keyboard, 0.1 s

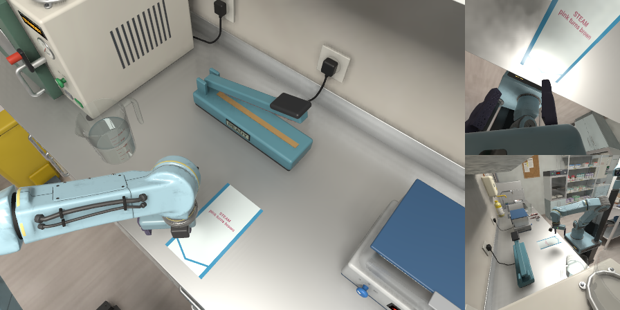R -108 698 268, -2 100 1, 100 2 5, 72. Base. Camera 799, -1 84 54, 100 1 0

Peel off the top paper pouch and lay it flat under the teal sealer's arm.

> f14
